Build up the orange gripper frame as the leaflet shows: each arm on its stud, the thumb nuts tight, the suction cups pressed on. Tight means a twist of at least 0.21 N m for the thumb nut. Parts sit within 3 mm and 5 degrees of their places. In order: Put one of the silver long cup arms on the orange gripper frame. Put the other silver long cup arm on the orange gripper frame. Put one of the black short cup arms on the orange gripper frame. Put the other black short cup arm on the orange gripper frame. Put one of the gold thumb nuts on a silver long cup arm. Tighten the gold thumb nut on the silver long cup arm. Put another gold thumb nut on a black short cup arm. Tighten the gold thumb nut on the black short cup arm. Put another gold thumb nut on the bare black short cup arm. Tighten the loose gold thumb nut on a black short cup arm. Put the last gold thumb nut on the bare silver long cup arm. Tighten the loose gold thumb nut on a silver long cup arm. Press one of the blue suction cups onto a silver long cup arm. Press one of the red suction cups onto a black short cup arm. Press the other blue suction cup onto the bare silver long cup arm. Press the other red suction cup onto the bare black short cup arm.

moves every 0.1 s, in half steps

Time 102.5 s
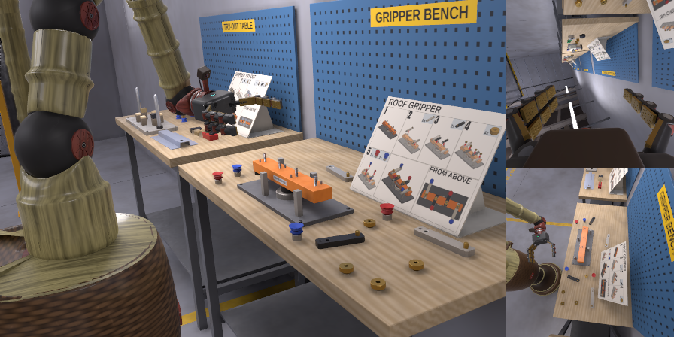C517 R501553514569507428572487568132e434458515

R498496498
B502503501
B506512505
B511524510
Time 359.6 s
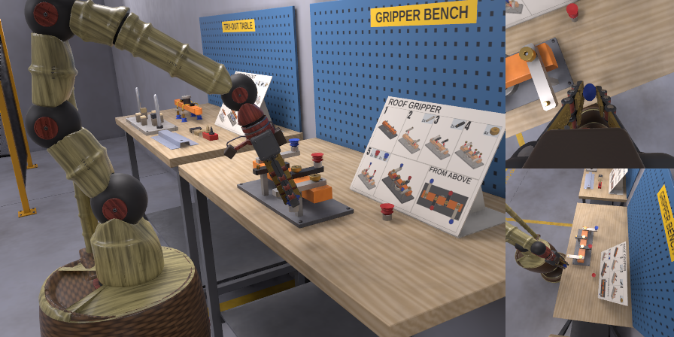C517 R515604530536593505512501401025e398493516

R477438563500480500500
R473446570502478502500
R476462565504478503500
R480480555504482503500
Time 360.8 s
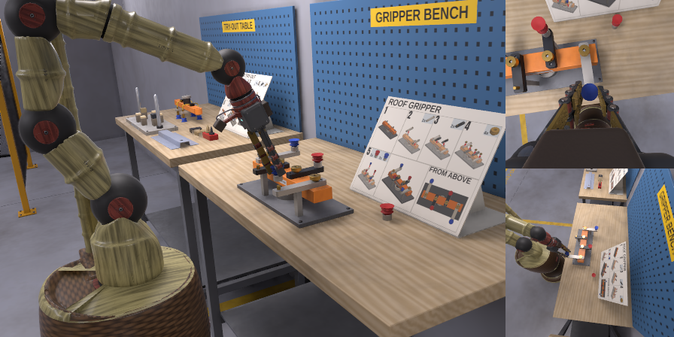C517 R508594550534593513533501406032e393493510

R500514498
R500518498
R498520498
R498520498
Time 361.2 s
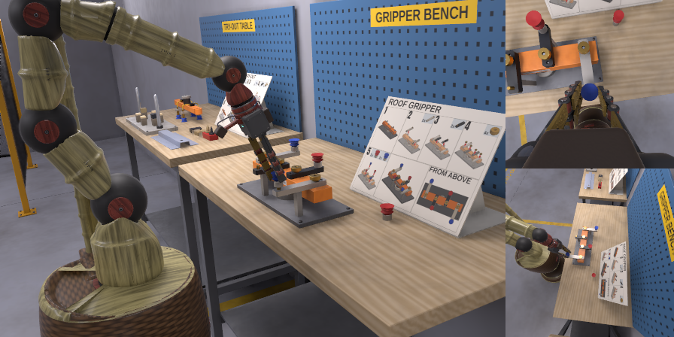C517 R508598550534593513533501406033e394493511

R498520498500500500500
R498520498
R498524498
R498526498
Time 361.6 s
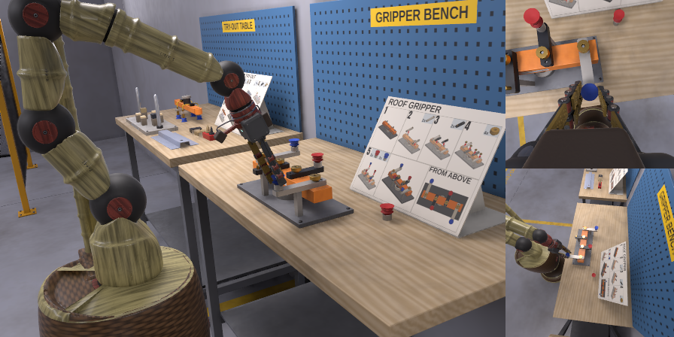C517 R508599550535593514533501406033e395493511

hold
hold
R498522498
R500516498
R500508498
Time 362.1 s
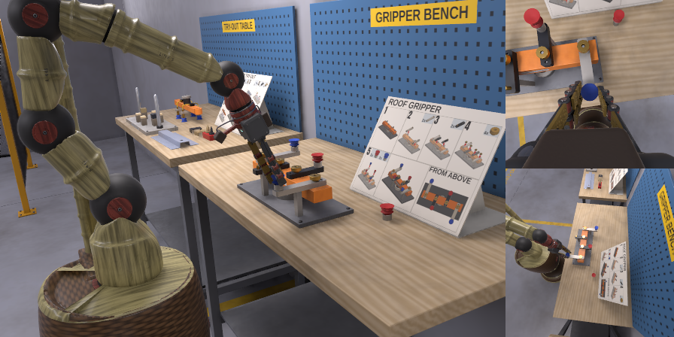C517 R508599550535593514533501406033e395493511

R500500498
R500494498
R500492498
hold
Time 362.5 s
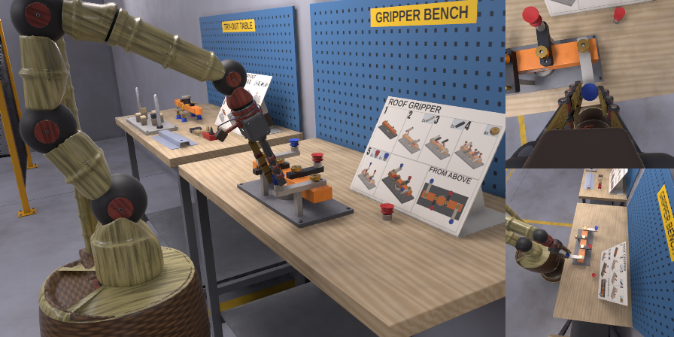C517 R508599550533593513533501406033e395493511

hold
R500492498500500500516
hold
hold
hold
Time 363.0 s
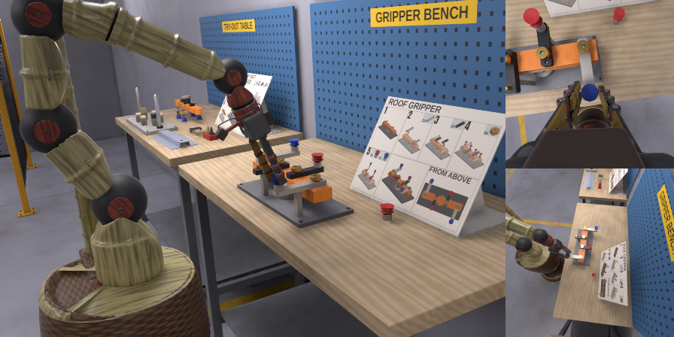C517 R508599550533593513533501406037e395493511

hold
hold
R498488498
R498472498
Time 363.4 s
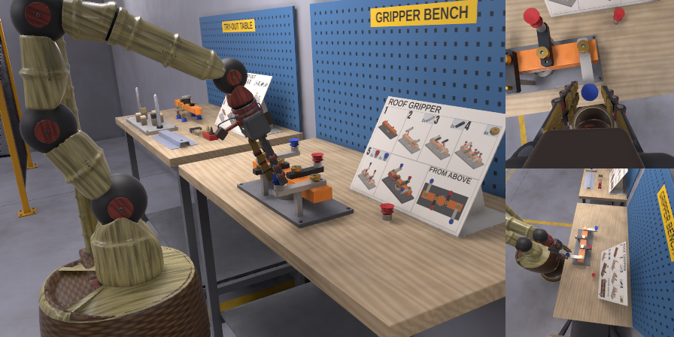C517 R508598550533593513533501406049e395493511

R519458497500502500500
R554452493500506498500
R593462492501510496500
R617482490499512494500
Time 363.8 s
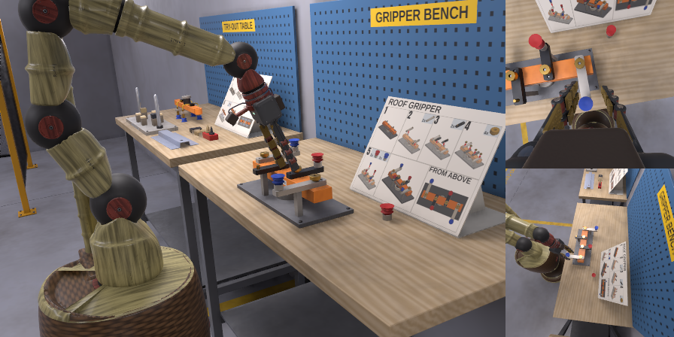C517 R519589549535593512529501404049e402491514

R628500490499510494500
R628512490501510492500
R624522489501510492500
R620534488501508492500
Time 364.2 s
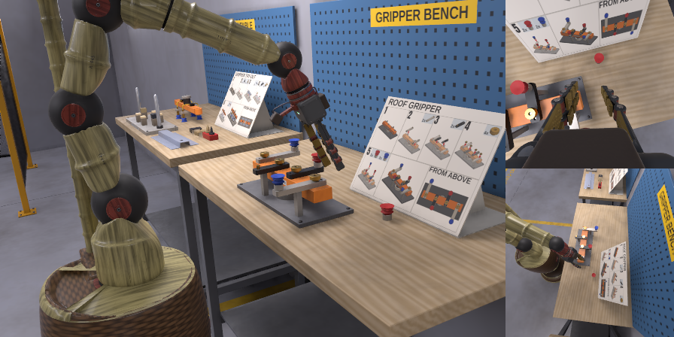C517 R547592547539592509522501402049e426490520

R614548489501506492500
R603560492502506490500
R582564494
R558562494501502494500
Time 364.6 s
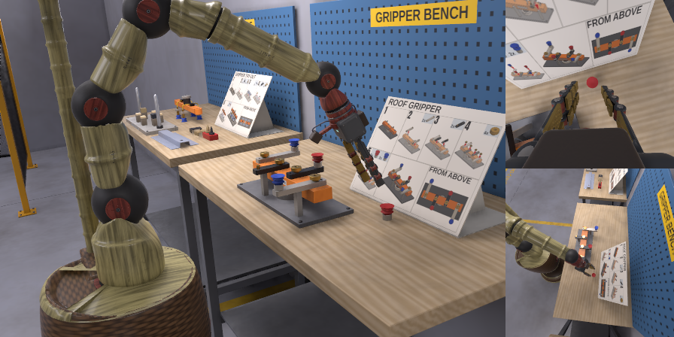C517 R568603546542590508518501402049e449496524

R538548494501502494500
R519532497
R506518499
hold
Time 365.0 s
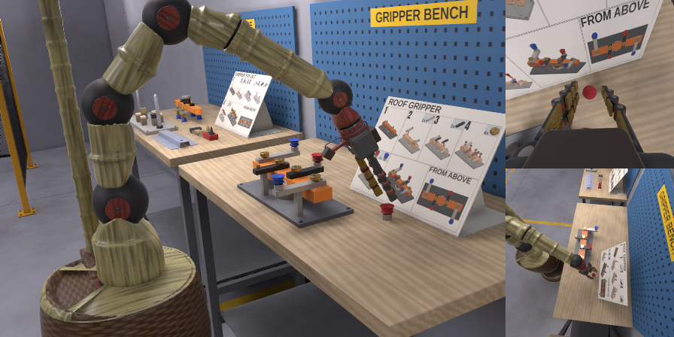C517 R576613545544590508517501401049e456499524

hold
hold
R498498500
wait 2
R498498502
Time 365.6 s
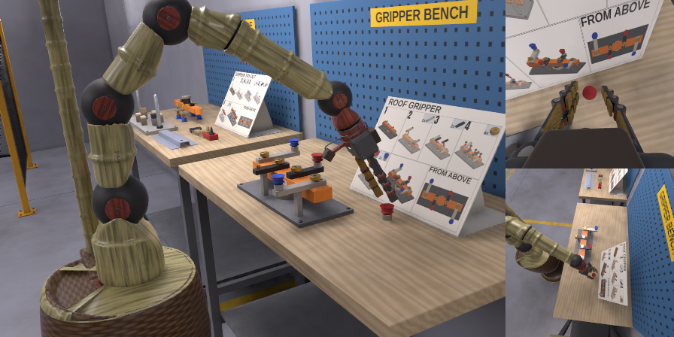C517 R576613545544589508517501401049e456499524

hold
hold
hold
R496504499
R496512499
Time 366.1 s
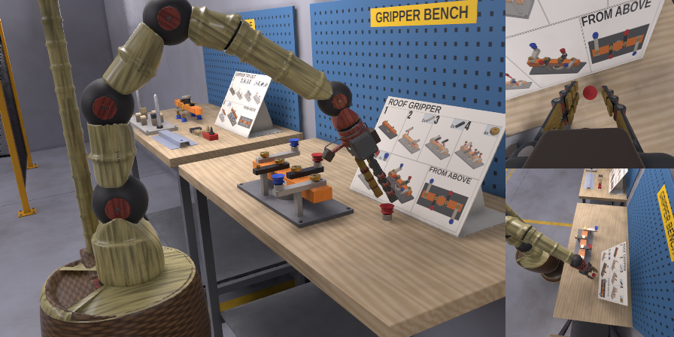C517 R576614546544589508517501401049e456499525

R498526500
R498534500
R498532500
R498524500
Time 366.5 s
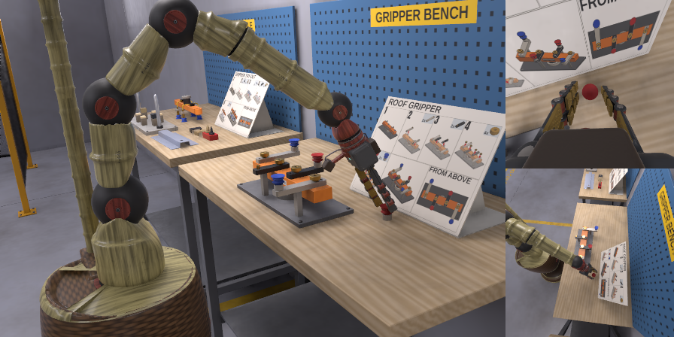C517 R576621546544589508517501401049e460501525

R498514498
R496508497
R498502500
hold
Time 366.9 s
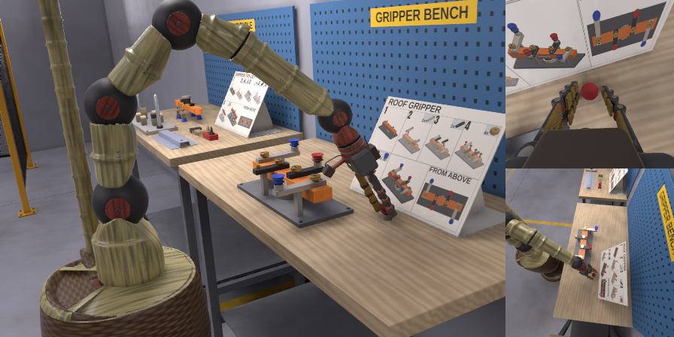C517 R576624546544589508517501401049e461502525

hold
R498496500500500500472
hold
hold
hold
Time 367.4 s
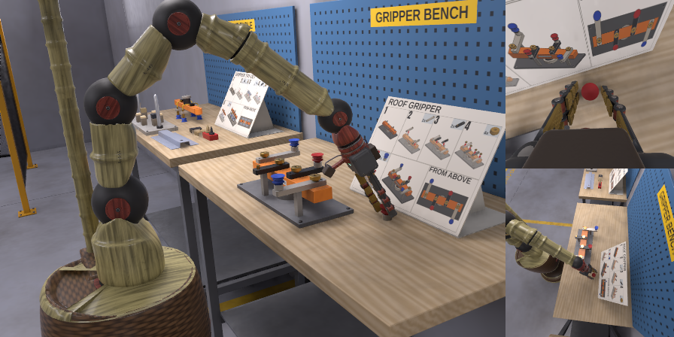C517 R576624546544589508517501401046e461502525

hold
hold
hold
hold
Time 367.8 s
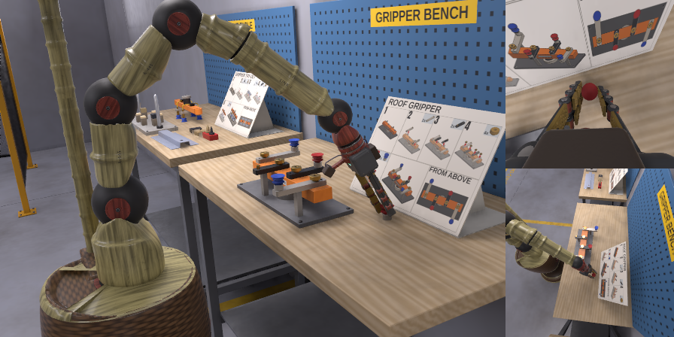C517 R576624546544589508517501401031e461502525

hold
hold
R498496498
R498490498
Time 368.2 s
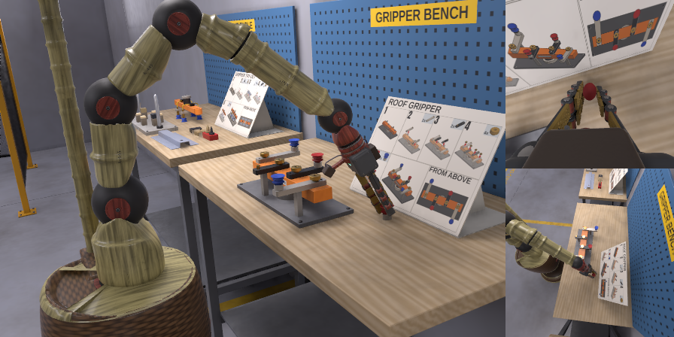C517 R576624546544589508517501401026e461502525

R498482500
R498470500500500500494
R498460500
R498450500
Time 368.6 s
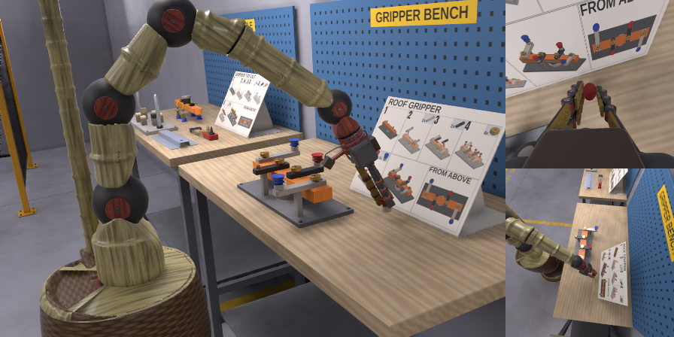C517 R576617546544589508517501401025e458501525

R498450500
R498460500
R500474498
R500486498
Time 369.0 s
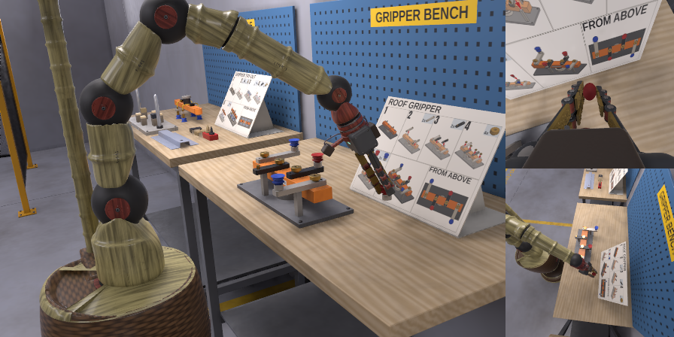C517 R576610546544589508517501401025e455499524

hold
hold
R489486506
R475474514500496500500
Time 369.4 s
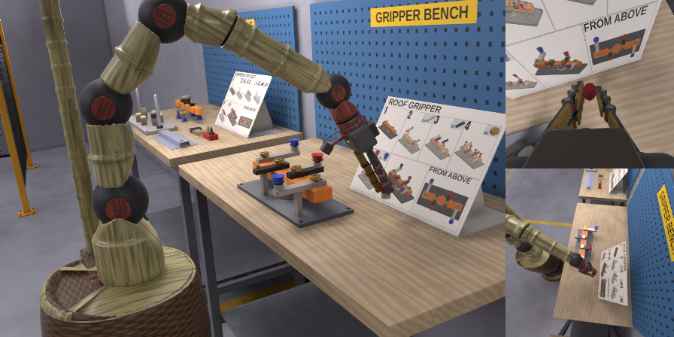C517 R575609546544589508517501401025e454498524

R455458527500492500500
R434450539500490500500
R420444551500488500500
R411446557500486500500
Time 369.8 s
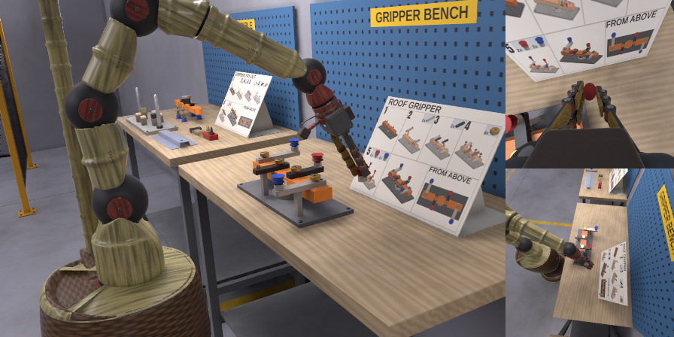C517 R560598556544589512525500403025e440494524

R406452561500482502500
R402458562502480502500
R402464564502480502500
R400470564501478504500
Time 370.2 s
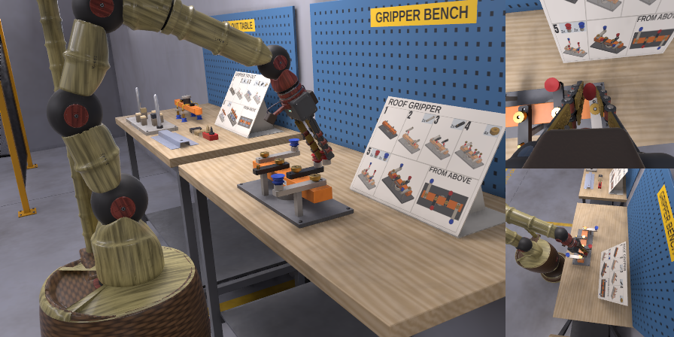C517 R539590570542589517539500408025e422490520

R400476564501476504500
R399482566502476502500
R397488565502474502500
R397494565502472502500
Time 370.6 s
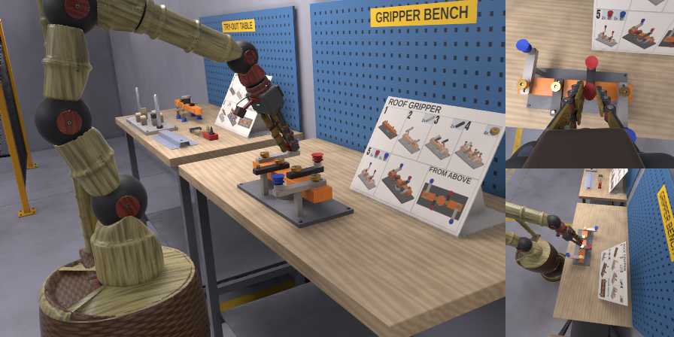C517 R517587584538589524555499416025e410490514

R404504560502472502500
R411512556501474504500
R427520546501478504500
R443520535502484502500
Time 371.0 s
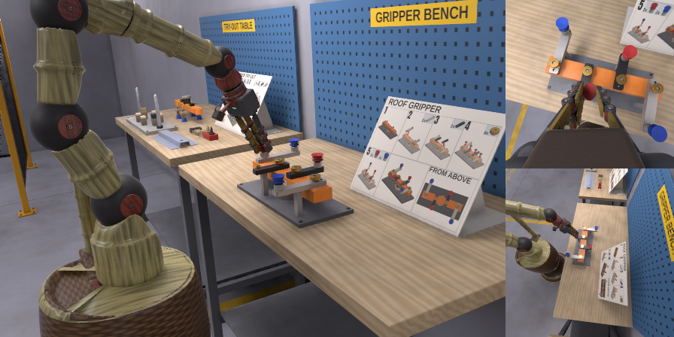C517 R499591595533590530568500427025e406491509

R462518522502488502500
R478512512502492502500
R489506504
hold
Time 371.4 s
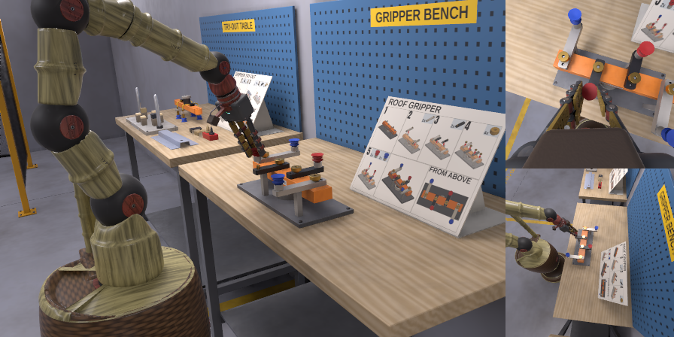C517 R495593598531590532571501430029e407491508

hold
hold
hold
hold
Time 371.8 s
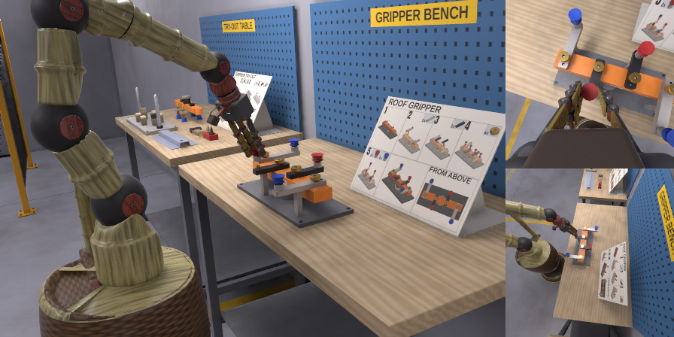C517 R495593598530590532571501430032e407491508

R501496496
hold
R499496496
hold
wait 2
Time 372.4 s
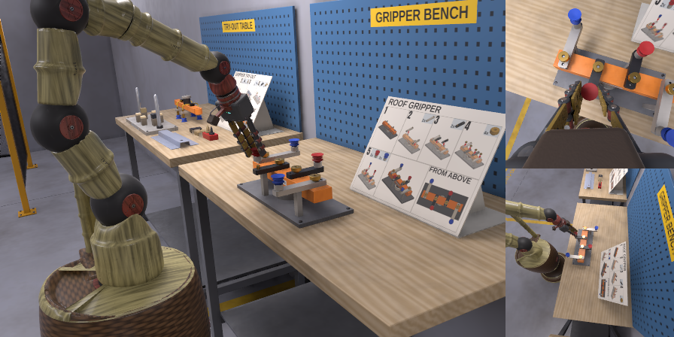C517 R495593598530590532571501430033e406491508

R500502498
R500508498502500500500
R498514498
R499516496
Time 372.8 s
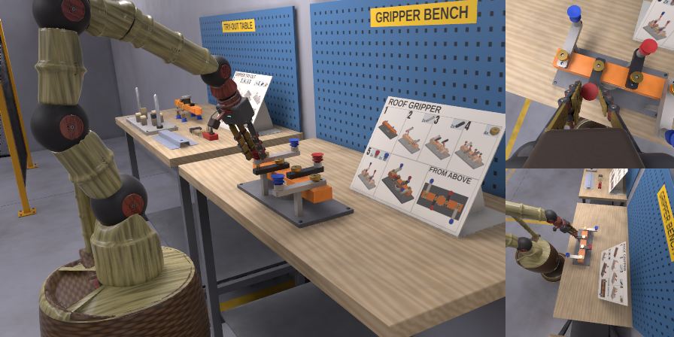C517 R495596598530590533571502430033e407491509

R499518496
R498520498
R498520498
R498518498502500500500
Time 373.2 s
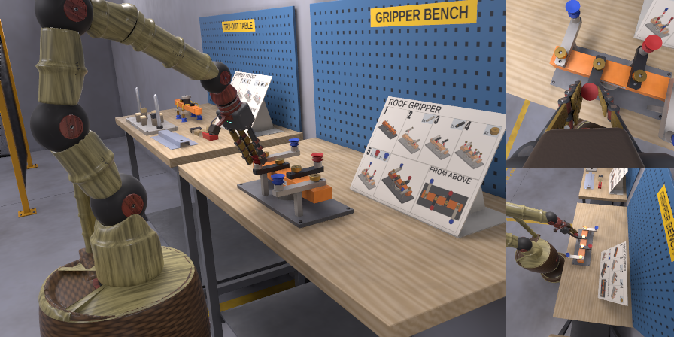C517 R495599598531589534571502430033e408492510

R499524496
R498526498
hold
hold
R498520498
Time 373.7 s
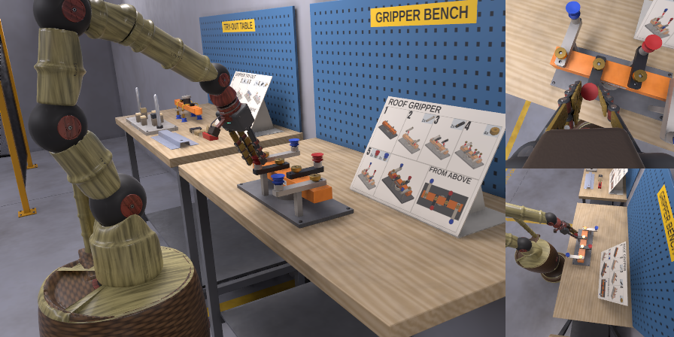C517 R495600598532588535571502430033e408492510

R498516498
R498506498
R498498498
R498494498
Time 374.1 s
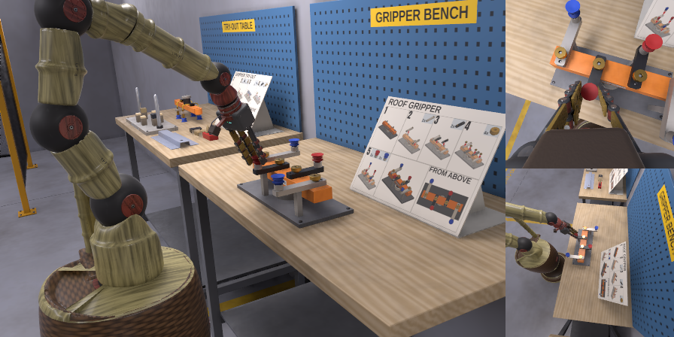C517 R495599598530589534571502430033e408492510

R498490498
hold
hold
R498490498500500498515
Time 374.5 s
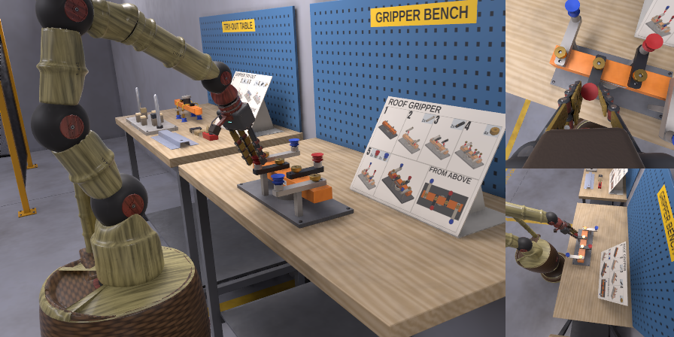C517 R495599598530590533571502430033e408492510

hold
hold
hold
hold
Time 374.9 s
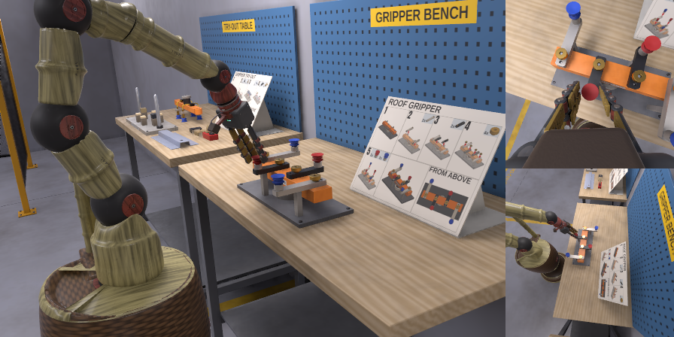C517 R495598598531589533571502430042e407492509

hold
R500492498
R499476496
R495448493500500502500
